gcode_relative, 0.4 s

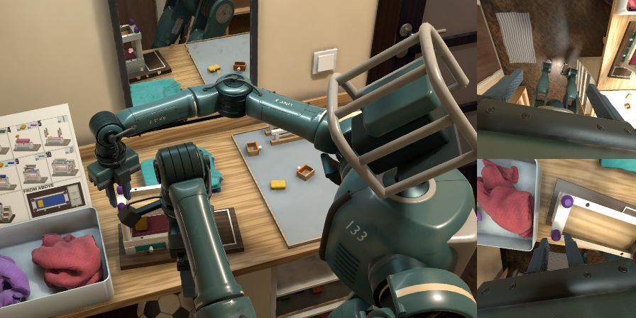R 588 -292 213, 0 0 -100, -79 -61 0, 27. L 406 95 435, 0 0 -100, 0 -100 0, 110. Base. Camera 349 737 1205, -3 -76 -65, -100 6 -1

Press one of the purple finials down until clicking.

T1 G91 G1 X0.2 Y0.2 Z0.3 A0.0 B0.0 C0.0 S0.1
